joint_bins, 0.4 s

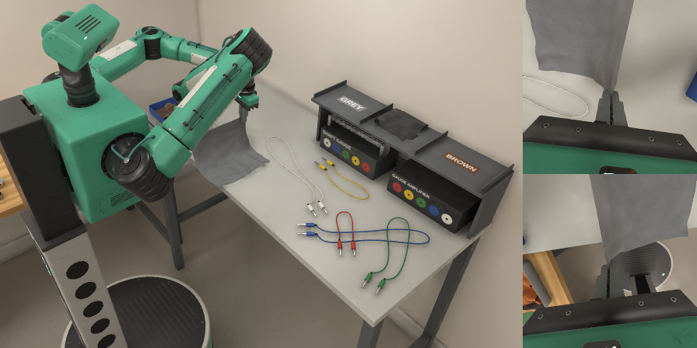R joints 121 -3 -121 113 109 -45 102, 400 104 963, 1 11 -99, -2 -99 -11, 2. L joints 92 23 -98 85 92 -89 -119, 634 97 958, -4 10 -99, 1 100 9, 2. Torso joints 641. Base. Camera -243 -1064 1891, 49 59 -64, 77 -64 0

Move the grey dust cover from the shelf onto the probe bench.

129 150 117 149 106 151 132 0 128 105 123 113 125 116 138 0 128 128 128 128
